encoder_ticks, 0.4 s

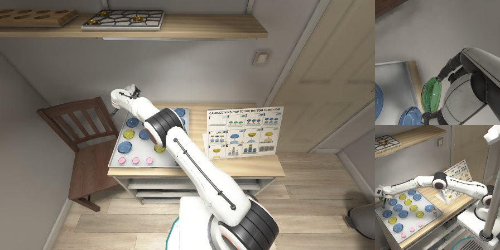R joints -42 67 47 -72 40 34, 806 499 118, 40 -33 -85, 82 55 17, 57, tips 21 13 177, 22 119 178, 9 64 89, -14 61 79, -31 59 72. Torso joints 586. Base. Head 0 50. Camera 19 159 828, 64 0 -77, 0 -100 0
1567,2806,2586,1227,2501,2433,57,21,13,177,22,119,178,9,64,89,-14,61,79,-31,59,72,586,0,0,2048,2047,2622

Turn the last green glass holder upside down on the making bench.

1587,2772,2605,1250,2556,2542,42,21,26,176,22,107,177,9,64,89,-15,61,79,-30,59,73,586,0,0,2048,2047,2622
